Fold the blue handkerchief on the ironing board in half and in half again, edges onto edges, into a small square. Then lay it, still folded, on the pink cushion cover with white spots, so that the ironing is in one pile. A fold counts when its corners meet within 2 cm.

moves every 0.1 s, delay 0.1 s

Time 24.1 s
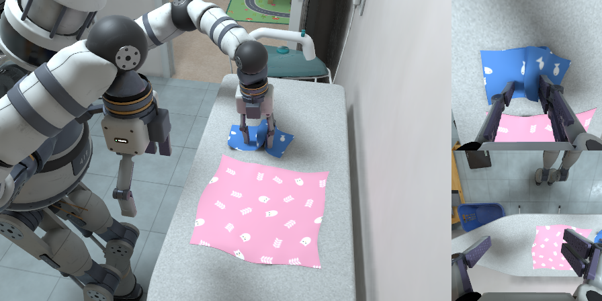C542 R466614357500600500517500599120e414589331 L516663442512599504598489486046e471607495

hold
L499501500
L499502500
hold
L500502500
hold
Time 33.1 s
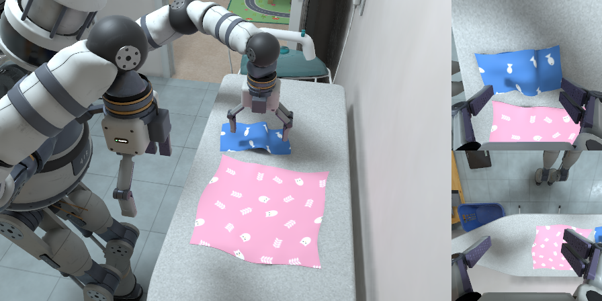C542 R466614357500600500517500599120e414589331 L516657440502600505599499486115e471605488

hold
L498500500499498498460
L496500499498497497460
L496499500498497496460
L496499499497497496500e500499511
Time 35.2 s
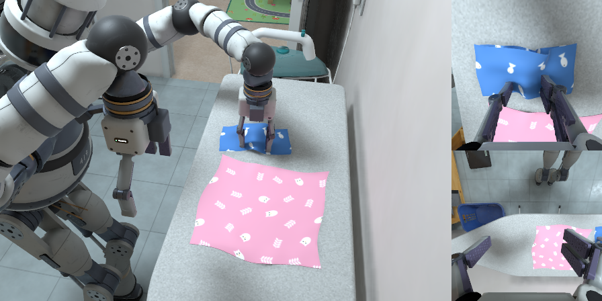C542 R466614357500600500517500599120e414589331 L514664439500600501600500494052e472608491

hold
hold
L500501500500500500490
L500501501500500500490
L500501500500500500490
hold
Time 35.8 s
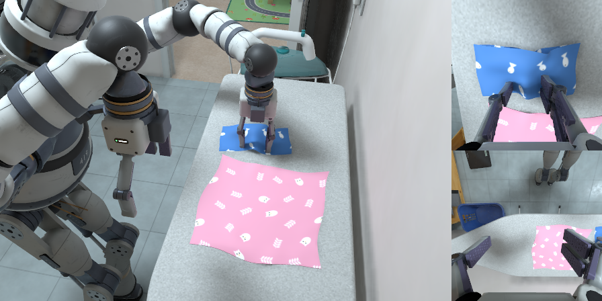C542 R466614357500600500517500599120e414589331 L515664439500600502600500494045e472608491

L499502500500500500490
L499502501500500500490
L500502501500500501490
L500502500500500501490
L500502500500500500490
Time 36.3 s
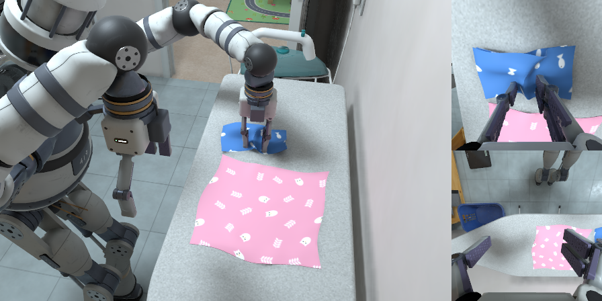C542 R466614357500600500517500599120e414589331 L514664439500600501600500494033e472608491

L500502500500500500490
L500502500500500500490
hold
L500502500500500500490
L500502501500500500490
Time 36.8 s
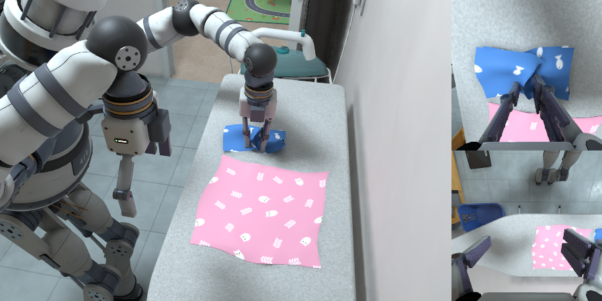C542 R466614357500600500517500599120e414589331 L514664439500600501600500494024e472608491

L500502501500500500490
L500502500500500500490
L501501500500500500492
L501501500500500500492
L500501500500500500493
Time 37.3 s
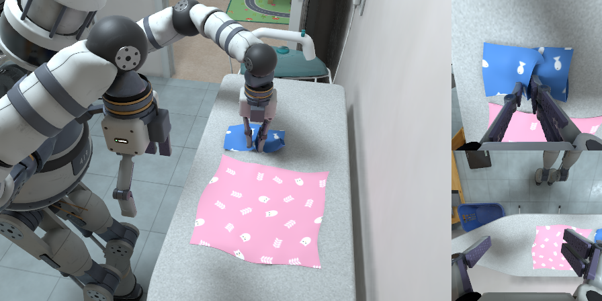C542 R466614357500600500517500599120e414589331 L514665439500600501600500494014e472608491

L500501500500500500493
L501501500500500500495
hold
hold
hold
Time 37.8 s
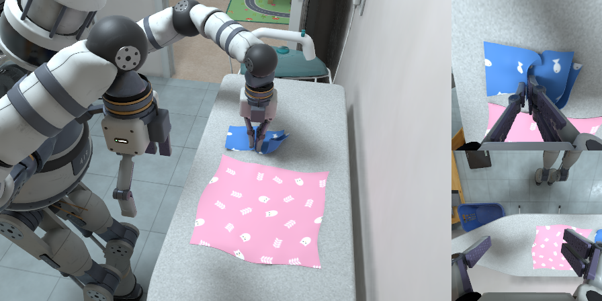C542 R466614357500600500517500599120e414589331 L514665439500600501600500494004e472608491

hold
hold
L500501500500500500490
hold
hold
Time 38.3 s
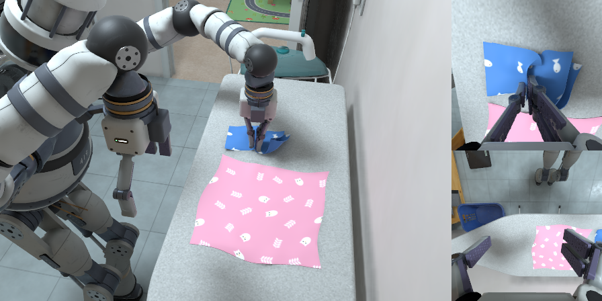C542 R466614357500600500517500599120e414589331 L514665439500600501600500494003e472608491

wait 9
L500492500
L500481500
L500469500
L499464499e495489492
L499462498e494489489
L500463498e494489486
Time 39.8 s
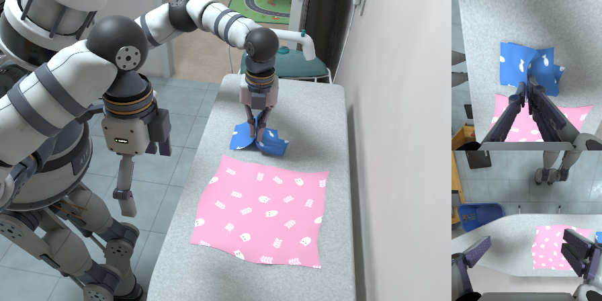C542 R466614357500600500517500599120e414589331 L514652439500600501600500494003e470603488

L500466497
L499472496
L499485497
hold
hold
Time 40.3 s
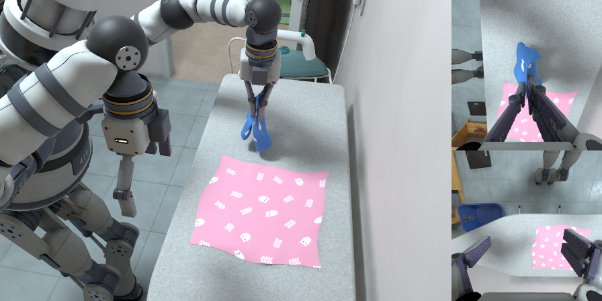C542 R466614357500600500517500599120e414589331 L514639438500600501600500494003e467599482

hold
hold
hold
hold
hold
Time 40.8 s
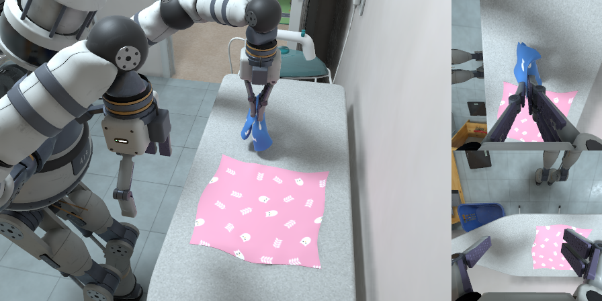C542 R466614357500600500517500599120e414589331 L514639438500600501600500494003e468599482

hold
hold
hold
hold
hold
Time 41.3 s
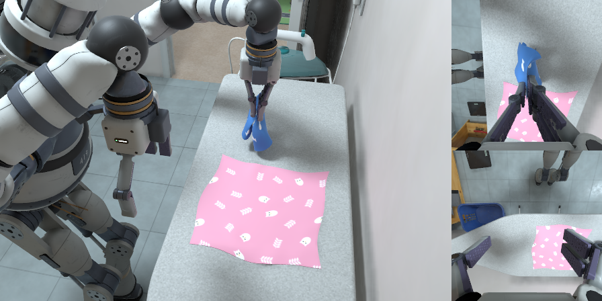C542 R466614357500600500517500599120e414589331 L514639438500600501600500494003e468599482

hold
hold
hold
hold
hold
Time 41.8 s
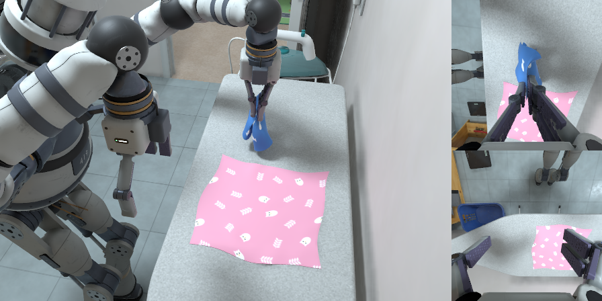C542 R466614357500600500517500599120e414589331 L514639438500600501600500494003e468599482

L503493494491494496500
L506486489483488492500
L507483486478484489500
L507485485478483489500
L508488483478484489500
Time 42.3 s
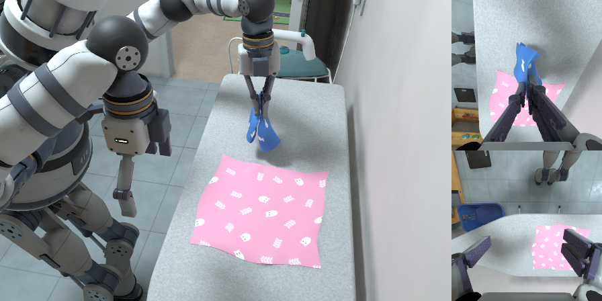C542 R466614357500600500517500599120e414589331 L516634433513597481599489512003e465596494

L508490482477484489500e496502533
L508495482477484489500
L509497481477484489500
L509499480477484489500
L509500479478484489500
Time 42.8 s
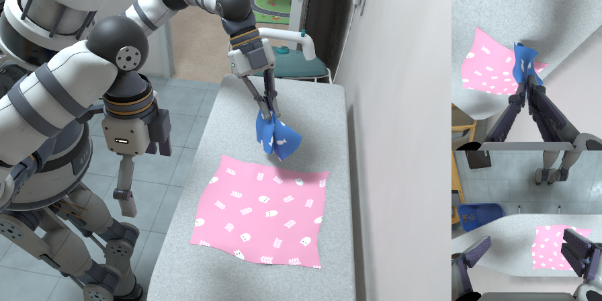C542 R466614357500600500517500599120e414589331 L521631424541580455587481545003e462597507

L509502479478484489500
L509503478477484489500e497496499
L508506476477485489500e503501492
L507508476479486490500
L504505483486491493500
